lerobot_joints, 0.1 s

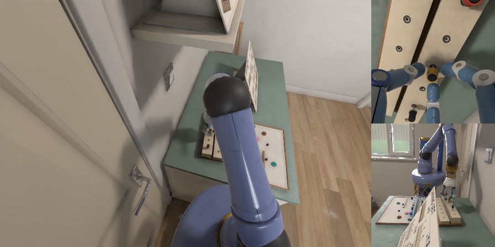R joints -42 43 -27 100 27 44 -87, 506 180 86, 0 0 -100, 3 100 0, 25, tips 0 -21 146, 18 10 146, -17 10 146. Torso joints 586. Base. Camera 11 172 782, 57 17 -80, 28 -96 0
{"j1.pos": -42.0, "j2.pos": 43.2, "j3.pos": -27.2, "j4.pos": 99.9, "j5.pos": 27.0, "j6.pos": 43.6, "j7.pos": -86.8, "grip.pos": 18, "thumb_x.pos": 0.0, "thumb_y.pos": -20.7, "thumb_z.pos": 146.5, "index_x.pos": 17.7, "index_y.pos": 9.9, "index_z.pos": 146.3, "middle_x.pos": -17.4, "middle_y.pos": 10.4, "middle_z.pos": 145.9, "t1.pos": 586.1, "forward.pos": 0.0, "left.pos": 0.0, "turn_left.pos": 0.0}

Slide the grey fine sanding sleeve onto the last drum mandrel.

{"j1.pos": -42.2, "j2.pos": 42.2, "j3.pos": -27.5, "j4.pos": 100.0, "j5.pos": 26.5, "j6.pos": 44.3, "j7.pos": -86.5, "grip.pos": 18, "thumb_x.pos": 0.0, "thumb_y.pos": -20.9, "thumb_z.pos": 146.4, "index_x.pos": 18.1, "index_y.pos": 10.1, "index_z.pos": 146.3, "middle_x.pos": -18.5, "middle_y.pos": 10.8, "middle_z.pos": 146.9, "t1.pos": 586.2, "forward.pos": 0.0, "left.pos": 0.0, "turn_left.pos": 0.0}
